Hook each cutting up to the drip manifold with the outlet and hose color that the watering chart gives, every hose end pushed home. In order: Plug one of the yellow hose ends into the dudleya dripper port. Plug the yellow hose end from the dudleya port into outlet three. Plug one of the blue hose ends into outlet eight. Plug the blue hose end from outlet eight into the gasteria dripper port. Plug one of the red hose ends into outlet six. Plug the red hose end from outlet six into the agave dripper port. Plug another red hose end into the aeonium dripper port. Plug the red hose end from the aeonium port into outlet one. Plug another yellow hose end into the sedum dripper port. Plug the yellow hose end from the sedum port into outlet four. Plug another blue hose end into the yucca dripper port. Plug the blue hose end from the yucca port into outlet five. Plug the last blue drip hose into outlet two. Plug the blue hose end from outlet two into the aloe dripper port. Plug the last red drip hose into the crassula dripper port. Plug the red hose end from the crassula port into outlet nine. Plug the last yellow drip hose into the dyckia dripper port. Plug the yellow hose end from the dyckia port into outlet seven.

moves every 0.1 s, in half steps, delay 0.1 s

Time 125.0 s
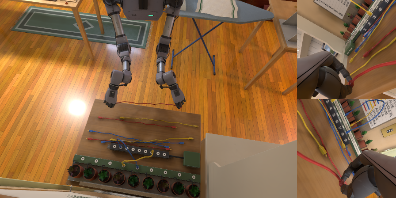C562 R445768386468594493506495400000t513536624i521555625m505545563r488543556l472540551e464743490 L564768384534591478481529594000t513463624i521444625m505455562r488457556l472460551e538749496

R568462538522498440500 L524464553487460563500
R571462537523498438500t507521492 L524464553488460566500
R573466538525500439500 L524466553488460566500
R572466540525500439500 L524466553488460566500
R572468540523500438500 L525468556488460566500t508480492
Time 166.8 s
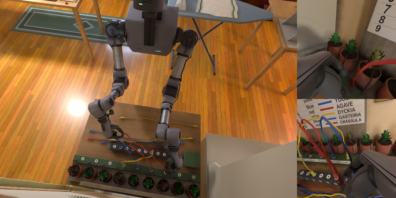C562 R467751326569572501479521405000t515535624i521555625m505545563r488542556l472540551e461749418 L534766277450574455424486563000t514465624i521445626m505455563r488457556l472459551e544742395

L500512500
L500512500
L500510500
L500508500
hold
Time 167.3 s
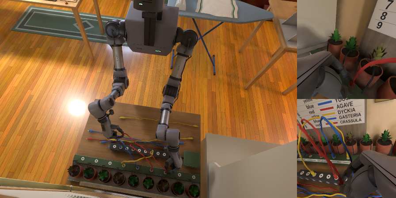C562 R467751326569572501479521405000t515535624i521555625m505545563r488542556l472540551e461749418 L534768276450573455424487563000t514465624i521445626m505455563r488457556l472459551e544742395

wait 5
L499506502
L499512502
L499516502
L499516502
L498516504
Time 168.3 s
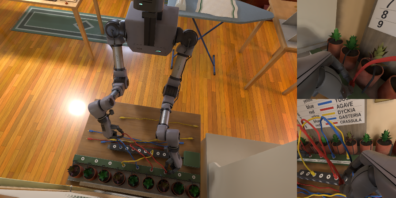C562 R467751326569572501479521405000t515535624i521555625m505545563r488542556l472540551e461749418 L535769276450573454423487563000t515465624i521445626m505455563r488457556l472459551e544743395

L498518504
L495518504
hold
L495518504
L498518504
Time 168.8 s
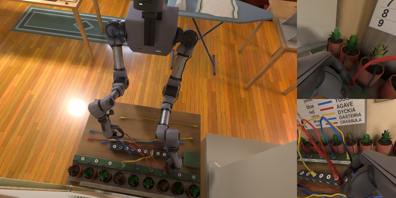C562 R467751326569572501479521405000t515535624i521555625m505545563r488542556l472540551e461749418 L534770277450573454423487563000t515465624i521445626m505455563r488457556l472459551e544743396

L498516504
L498516504
L496518503
hold
L496518503
hold
Rt504522492
hold
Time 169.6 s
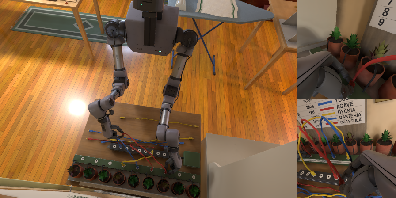C562 R467751326569572501479521405000t515535624i521555625m505545563r488542556l472540551e461749418 L534771276450573454424487563000t515465624i521445625m505455563r488457556l472459551e544743396

hold
hold
hold
hold
hold
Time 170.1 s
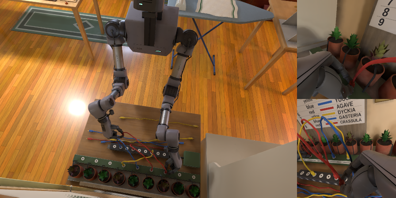C562 R467751326569572501479521405000t514536624i521555625m505545563r488542556l472540551e461749418 L534771276450573454424487563000t515465624i521445625m505455563r488457556l472459551e544743396

Rt507521491
hold
hold
hold
hold
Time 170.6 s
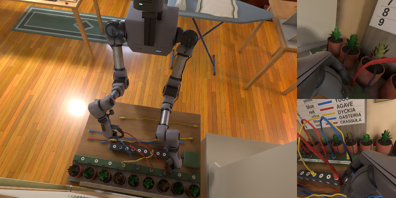C562 R467751326569572501479521405000t514536624i521555625m505545563r488542556l472540551e461749418 L534771276450573454424487563000t515465624i521445625m505455563r488457556l472459551e544743396

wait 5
R497500501 L496514503t504485495i499514494
R495500502500502500500 L496512503t501496499i500503499
R495500502500504500500 L496510503t500501500i500499500
R495500502500504500500 L499508506
R496500500500504500500 L508494515t500501500
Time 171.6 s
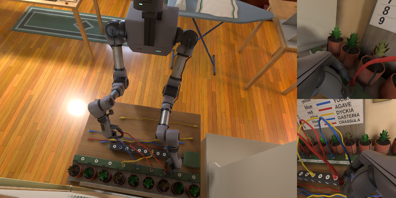C562 R466751326569572500477521405000t514536624i521555625m505545563r488542556l472540551e461749418 L534771277450573455424486563002t515466624i521443626m505455563r488457556l472459551e544743396

R494500499500504500500 L521478529t500501500i500500499
R493500501500506500500 L536462548t500504500i500499499
R493500501500506500500 L544452563t500506500i501492500m500501504r500502504l500502503
R493500501500506500500 L553448580m500502507r500501505l501502505
R493502501500506500500 L561452590t500502500m500502507r500501505l501502506
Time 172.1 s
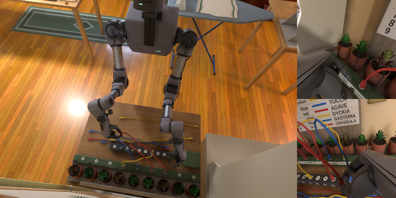C562 R464751326569572497473521406000t514536624i521555625m505545563r488542556l472540551e461750419 L542763289450574454423487563009t515471624i522438625m505455565r488458558l472461553e547749403

R493502501500506500500 L564462594501502498500m500501507r500501505l500501505
R494500499500506500500 L567466598502506492500r500501504
R496500500 L568468591503518477500r500501504l500500502
R496500500500504500500 L570464586503528459500m500499501
R496502500500504500500 L563460573506536445500
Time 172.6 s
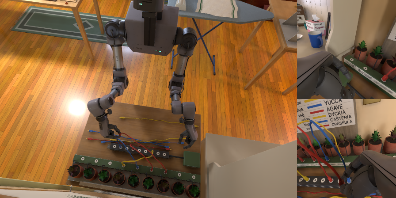C562 R462751326569572493469521407000t514536624i521555625m505545563r488542556l472540551e461750420 L562752316458581460429498571011t515472624i522435626m505457573r489460566l473462559e561759420

R494502499499504502500 L557460563507540438500m500500501
L547466549507538443500
R498500499500502500500 L539472543506534449500
R498500499 L526480532504526462500
R496500498500502500500 L518486521502518474500
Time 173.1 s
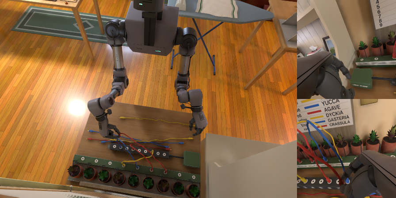C562 R461751325568572492466521408000t514536624i521555625m505545563r488542556l472540551e461751420 L575744330491596473460521589011t515472624i522435626m505457574r489460566l473462559e570760422

R498498499500502500500 L509492509
hold
R500500500 L500500500500500500500
Rt507522491
hold
hold
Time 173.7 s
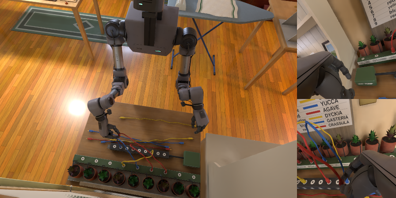C562 R461751325568572491466521409000t515536624i521555625m505545563r488542556l472540551e461751420 L576743331495596474465523591011t515472624i522435626m505457574r489460566l473462559e571760423

hold
hold
hold
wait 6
B497504507
B491512520
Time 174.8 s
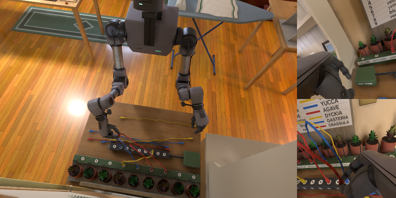C562 R462751325568573491466521408000t515536624i521555625m505545563r488542556l472540551e461751420 L577743331495596474464523590011t515472624i522435626m505457574r489460566l473462559e572760423

B483521536
B476529550
B471535561
B468539569
B466540572
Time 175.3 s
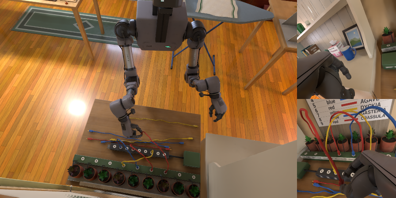C562 R507751329569572505484521404000t515536624i521555625m505545563r488542556l472540551e488750422 L618743357500596473448523582011t515472624i522435626m505457574r489460566l473462559e596760446

B465540573
B468538568
B471535562
B476528551
B482521538
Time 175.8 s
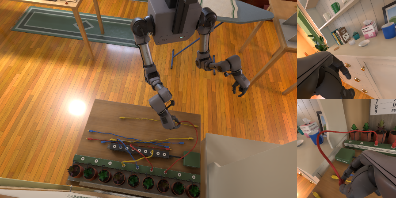C562 R561751346566572521507521403000t515535624i521555625m505545563r488542556l472540551e521750432 L663743400507596474430523567011t515472624i522435626m505457574r489460566l473462559e620760481

B490512522
hold
hold
hold
hold
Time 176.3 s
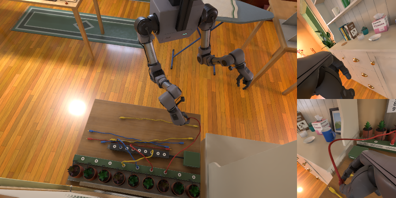C562 R568751349565573523511521403000t515535624i521555625m505545563r488542556l472540551e525750434 L668743407508596474427523564011t515472624i522435626m505457574r489460566l473462559e622760486

hold
hold
hold
hold
R481504488500514500500
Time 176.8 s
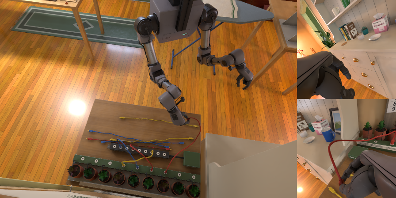C562 R568751350565572523511521403000t516535624i521555626m505545563r488542556l472540551e525751434 L668743407508596474427523564011t515472624i522435626m505457574r489460566l473462559e622760486

R457508473500530500500
R434514459500548500500
R418518449500560500500
R410518444500568500500
R405518440499572502500
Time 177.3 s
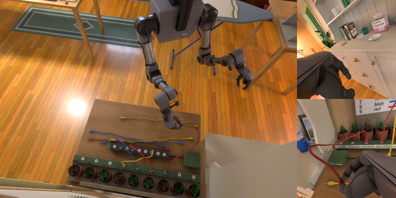C562 R551755337569572494469522408000t516535624i521555626m505545563r488542556l472540551e518754436 L668743407508596474427523564011t515472624i522435626m505457574r489460566l473462559e622760486

R403520436499574502500
R410524435500572500500
R425526432499572502500
R444532430499570502500
R478534434499560502500
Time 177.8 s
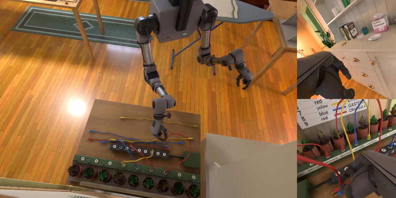C562 R529761318551573454419522445000t516535624i521555626m505545563r488542556l472540551e516751431 L668743407508596474427523564011t515472624i522435626m505457574r489460566l473462559e622760486

R502532445499548502500
R510524463499530502500
R509514478500514500500
R505508491
hold
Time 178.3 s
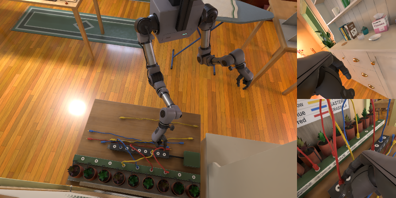C562 R529767309538573443408521466000t516535624i521555626m505545563r488542556l472540551e522745424 L668743407508596474427523564011t515472624i522435626m505457574r489460566l473462559e622760486

hold
Rt505521492i498478489
hold
hold
R498498499
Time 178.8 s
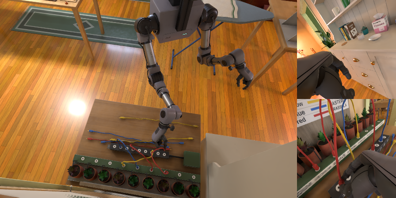C562 R529767309538573443408521466000t516535624i521555625m505545563r488542556l472540551e522745424 L668743407508596474427523564011t515472624i522435626m505457574r489460566l473462559e622760486

hold
hold
hold
hold
hold
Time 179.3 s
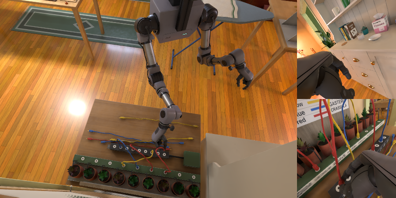C562 R529767309538573443408521466000t516535624i521555625m505545563r488542556l472540551e522745424 L668743407508596474427523564011t515472624i522435626m505457574r489460566l473462559e622760486

hold
hold
hold
hold
hold
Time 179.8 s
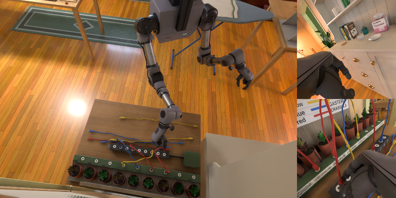C562 R529767309538573443408521466000t516535624i521555625m505545563r488542556l472540551e522745424 L668743407508596474427523564011t515472624i522435626m505457574r489460566l473462559e622760486

hold
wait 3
R505504487498500508500
R510508476497500514500
R512510477497500514500
R508510484499502511500
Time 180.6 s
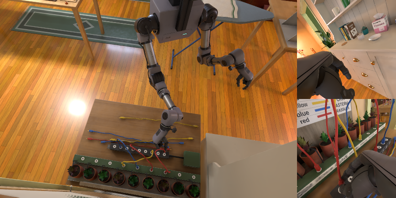C562 R531768305533575442407514466000t516535624i521555625m505545563r488542556l472540551e524743421 L668743407508596474427523564011t515472624i522435626m505457574r489460566l473462559e622760486

R505512491
R502510496
R500510500
R499510502
R500512500t504522491
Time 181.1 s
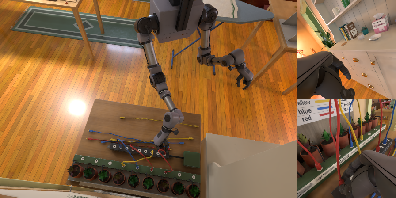C562 R531771304530575442407512466000t516535624i521555625m505545563r488542556l472540551e524741420 L668743407508596474427523564011t515472624i522435626m505457574r489460566l473462559e622760486

R498512499
R498508499
hold
hold
hold
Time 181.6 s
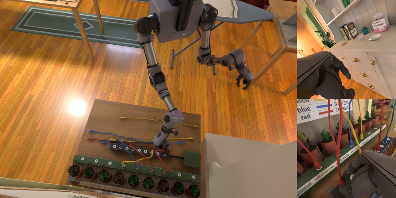C562 R531772304530575441407512466000t515535624i521555625m505545563r488542556l472540551e524742420 L668743407508596474427523564011t515472624i522435626m505457574r489460566l473462559e622760486

hold
hold
hold
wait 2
R502506501
R502512501
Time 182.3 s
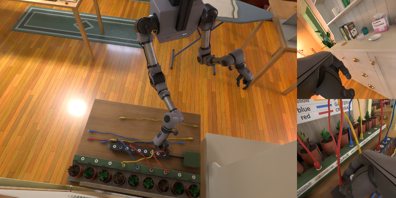C562 R531772304530575441407512466000t515535624i521555625m505545563r488542556l472540551e524742420 L668743407508596474427523564011t515472624i522435626m505457574r489460566l473462559e622760486

R501516503
R501516503
R501516503
R501516503
R503518504
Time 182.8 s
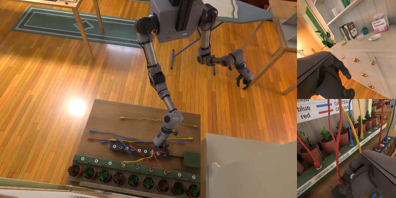C562 R531773303531575441407511466000t516535624i521555625m505545563r488542556l472540551e524742420 L668743407508596474427523564011t515472624i522435626m505457574r489460566l473462559e622760486

hold
R502518505
R500520504
hold
hold
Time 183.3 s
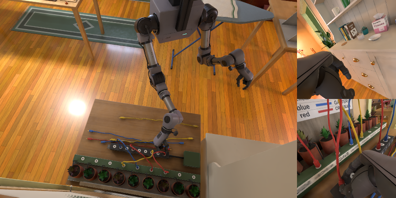C562 R531774304531575441407511466000t515535624i521555625m505545563r488542556l472540551e524742420 L668743407508596474427523564011t515472624i522435626m505457574r489460566l473462559e622760486

R501516503
R501518503
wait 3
R501514503t502513496i499487495
R501510503t501502499i500498499
Rt500499500i500501500
R502508505
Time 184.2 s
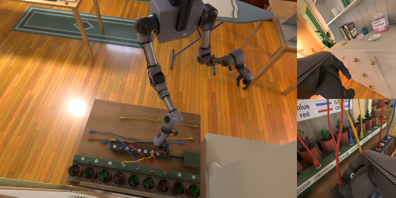C562 R531775304531575441407512466002t516533624i521556625m505545563r488542556l472540551e524742420 L668743407508596474427523564011t515472624i522435626m505457574r489460566l473462559e622760486

R497494514t500499500i500500499
R492480528i500500499
R486470545t500496500i500502499
R484462557t500495500i501507500m500499505r500499504l500498503
R485458560i501507501m500498507r500498506l500499504
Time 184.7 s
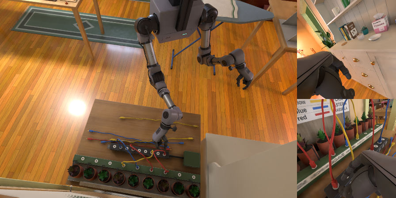C562 R528769313531575442407512466007t515530624i522560625m505545564r488542557l472540551e523748428 L668743407508596474427523564011t515472624i522435626m505457574r489460566l473462559e622760486

R486460558m500498508r500498507l500499505
R489468544m500500506r500499505l500499505
R493478530t500500501r500500504l500499504
R497488514m500501502l500499503
hold
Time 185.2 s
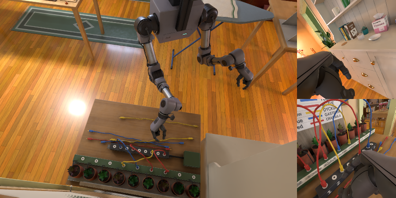C562 R526762323530575442407512466011t515528624i522564626m505544573r489540565l473538558e524752435 L668743407508596474427523564011t515472624i522435626m505457574r489460566l473462559e622760486

R500500500m500500501
hold
B500499500
B499494499
B497483497
B496471496
B494460494
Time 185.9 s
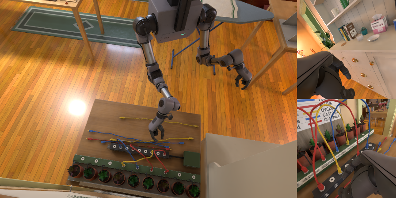C562 R519762322530575441406512467011t515528625i522564626m505544574r489540566l473538559e517752435 L662743405508596474428523565011t515472624i522435626m505457574r489460566l473462559e616760485

B492451492
B490442491
B490437491
B489434490
B489435490
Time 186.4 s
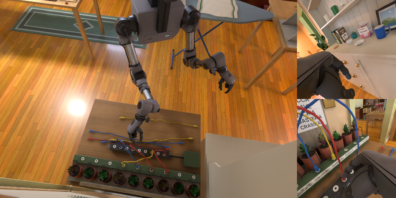C562 R486762319528575441405511470011t515528625i522564626m505544574r489540566l473538559e492752432 L631743398507596474429523567011t515472624i522435626m505457574r489460566l473462559e592760480

B490436490
B491441491
B491447492
B493456494
B495467495
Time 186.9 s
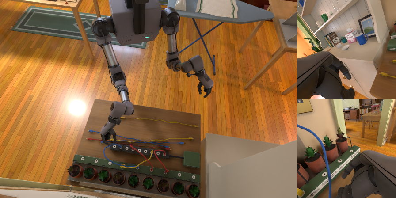C562 R445762317526575440404511473011t515528625i522564626m505544574r489540566l473538559e452752429 L593744391506596474432523569011t515472624i522435626m505457574r489460566l473462559e553760473

B497478497
B498489498
hold
hold
hold
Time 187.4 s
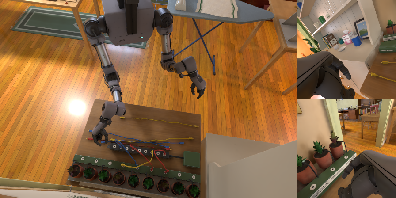C562 R439762317526575440404512474011t515528625i522564626m505544574r489540566l473538559e445752429 L588743390506596474432523570011t515472624i522435626m505457574r489460566l473462559e547760472

hold
hold
hold
hold
hold
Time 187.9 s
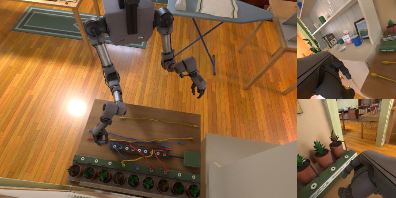C562 R439762317526575439404512474011t515528625i522564626m505544574r489540566l473538559e445752429 L587743389506596474432523570011t515472624i522435626m505457574r489460566l473462559e548760472

hold
hold
hold
hold
R498498499506492510500 L497502480504504493500
R496498500512484524500 L492506455507508486500
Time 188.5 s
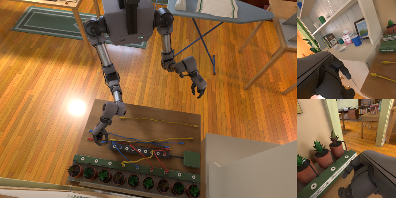C562 R439762317525577441405510472011t515528625i522564626m505544574r489540566l473538559e445752428 L587744388507596475434524571011t515472624i522435626m505457574r489460566l473462559e546760470

R493494496521476538500 L485508425509512478500
R493494496527468548500 L484512406512516472500
R495494497531462554500 L480514391515520467500
R495496497533460558500 L477516384517522464500
R495496497533460558500 L477516384517522464500
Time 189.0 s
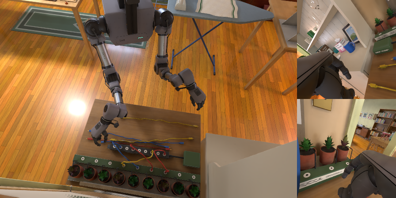C562 R437761317504593464417483447011t515528625i522564626m505544574r489540566l473538559e446749425 L584746367526595483450528582011t515472624i522435626m505457574r489460566l473462559e533755455

R494498499532460560500 L478518382517522464500
R496500500532458560500 L478530387517524459500
R495502502532458560500 L478546399517524459500
R494504503534460560500 L482570418516524461500
R495504504533460558500 L487584439514522464500
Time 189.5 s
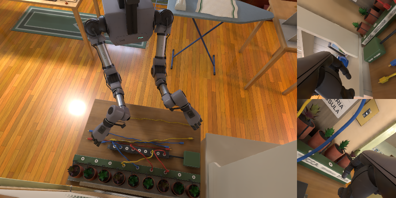C562 R433761318455589487464469412011t515528625i522564626m505544574r489540566l473538559e449747423 L579756336558581491481525595011t515472624i522435626m505457574r489460566l473462559e526743438

R496504503530464551500 L491588461512520468500
R495504504525468547500 L493584474511516474500
R496504503519476537500 L495568484508514480500
R497502501514482525500 L498546490505510487500
R497500501509490514500 L500526496
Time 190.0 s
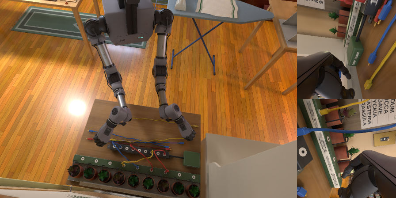C562 R431761319428568489498482402011t515528625i522564626m505544574r489540566l473538559e450748425 L578774329573568489498517598011t515472624i522435626m505457574r489460566l473462559e529742436

L501508498
hold
L502502501500500500500
hold
hold
hold
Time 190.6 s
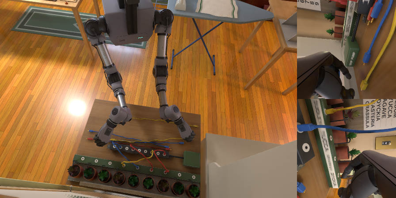C562 R431761319427567489500483401011t515528625i522564626m505544574r489540566l473538559e450748425 L578776329573567489499517598011t515472624i522435626m505457574r489460566l473462559e529742436

hold
R502500501
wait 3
L500512500500504500500
L500524500500506500500
L501532503
L500530500500502500500
L500526500
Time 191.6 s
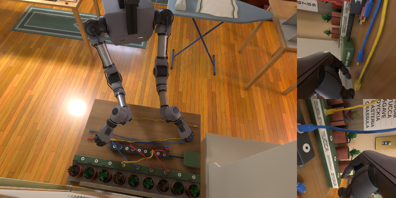C562 R431761319427567489500483401011t515528625i522564626m505544574r489540566l473538559e450748425 L578781329573567487502517599011t515472624i522435626m505457574r489460566l473462559e531743437

L500518500
L500510500
hold
hold
hold
L502500501t500498500i500503500
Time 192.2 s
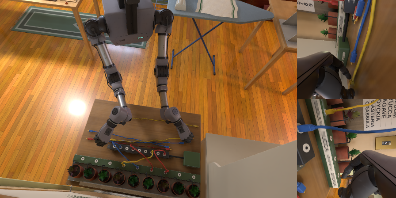C562 R431761319427567489500483401011t515528625i522564626m505544574r489540566l473538559e450748425 L578784329573567487502517598011t515472624i522435626m505457574r489460566l473462559e531743437

L502502501t500496500i500505500
hold
Lt500497500i500505500
Lt500497500i499505500
L500498500t500497500i499505500
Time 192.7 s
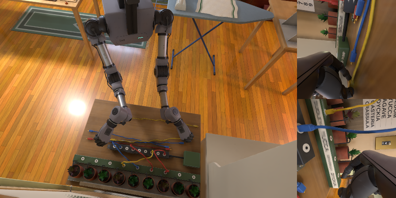C562 R431761319427567489500483401011t515528625i522564626m505544574r489540566l473538559e450748425 L578784329573567487502517598003t515467624i521442626m505457574r489460566l473462559e531743437

L500496500t500497501i499506500
L500494500t501497499i500505498
Lt502488496i499513494m500500497r500500498l500500498
Lt503479492i499519490r500500497
Lt503478491i498520490m500500497l500500497
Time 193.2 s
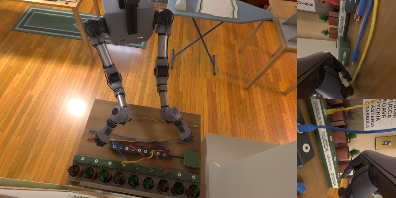C562 R431761319427567489500483401011t515528625i522564626m505544574r489540566l473538559e450748425 L578783329573567487502517598000t514466624i521445625m505457573r489460565l473462558e531743437

Lt504477491i498521490m500500497r500500497
Lt505478492m500500497r500500497l500500498
Lm500500497l500500498
L500496500t507479492m500500497r500500497l500500498
L503478499499502506500
